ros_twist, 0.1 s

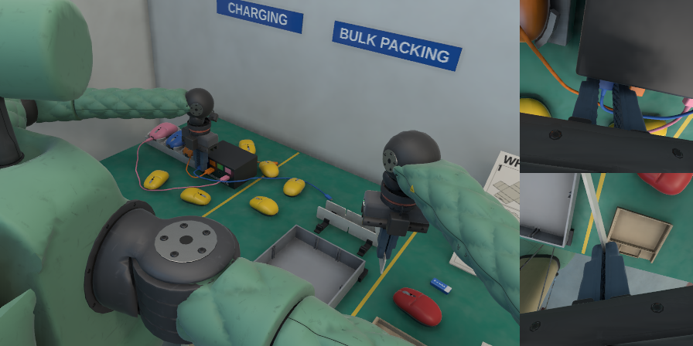R 381 -488 200, 0 0 -100, 21 -98 0, 1. L 717 81 46, 0 0 -100, -30 -95 0, 15. Base. Camera -251 -451 750, 79 27 -55, 35 -93 4

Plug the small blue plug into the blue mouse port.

right_twist: {linear: {x: 0.000, y: 0.000, z: 0.000}, angular: {x: 0.00, y: 0.00, z: 0.00}}
right_gripper: {position: 0.000}
left_twist: {linear: {x: 0.000, y: 0.000, z: 0.000}, angular: {x: 0.00, y: 0.00, z: 0.00}}
left_gripper: {position: 0.029}
cmd_vel: {linear: {x: 0.000, y: 0.000}, angular: {z: 0.00}}
